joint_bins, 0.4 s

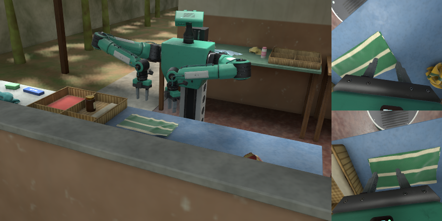R joints 113 40 -112 125 100 -74 80, 452 -144 141, 1 0 -100, -1 100 0, 50. L joints 103 31 -102 110 99 -81 36, 521 87 142, 0 0 -100, 66 75 0, 50. Torso joints 549. Base. Camera 2099 734 903, -84 -36 -41, -41 91 2

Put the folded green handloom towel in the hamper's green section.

125 115 126 126 125 134 139 116 122 127 130 119 124 127 66 117 130 128 128 128
